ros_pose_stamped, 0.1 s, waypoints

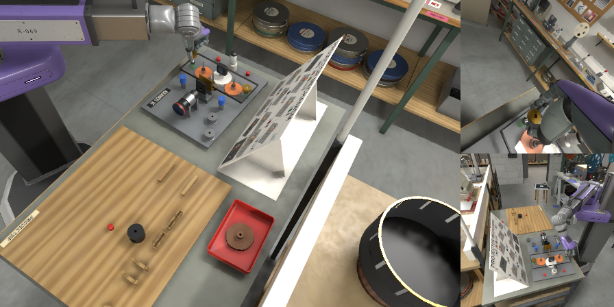R 247 589 85, 0 0 -100, -71 70 0, 24, tips 15 26 122, 24 63 123, 7 67 122, -8 30 75, -18 31 68. Base. Camera 1033 111 842, -42 37 -83, 59 80 6
pose: {position: {x: 0.2474, y: 0.5893, z: 0.0847}, orientation: {x: 0.386, y: -0.923, z: -0.001, w: 0.000}}
gripper: {position: 0.0238}
thumb: {thumb_x: 0.0152, thumb_y: 0.0260, thumb_z: 0.1220}
index: {index_x: 0.0244, index_y: 0.0627, index_z: 0.1229}
middle: {middle_x: 0.0065, middle_y: 0.0670, middle_z: 0.1225}
ring: {ring_x: -0.0084, ring_y: 0.0303, ring_z: 0.0755}
little: {little_x: -0.0181, little_y: 0.0311, little_z: 0.0676}
base: {forward: 0.0000, left: 0.0000, turn_left: 0.000}

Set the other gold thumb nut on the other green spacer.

pose: {position: {x: 0.2481, y: 0.5900, z: 0.0798}, orientation: {x: 0.383, y: -0.924, z: -0.002, w: 0.000}}
gripper: {position: 0.0085}
thumb: {thumb_x: 0.0163, thumb_y: 0.0325, thumb_z: 0.1210}
index: {index_x: 0.0236, index_y: 0.0600, index_z: 0.1229}
middle: {middle_x: 0.0066, middle_y: 0.0666, middle_z: 0.1225}
ring: {ring_x: -0.0084, ring_y: 0.0303, ring_z: 0.0725}
little: {little_x: -0.0168, little_y: 0.0314, little_z: 0.0661}
base: {forward: 0.0001, left: 0.0000, turn_left: 0.000}
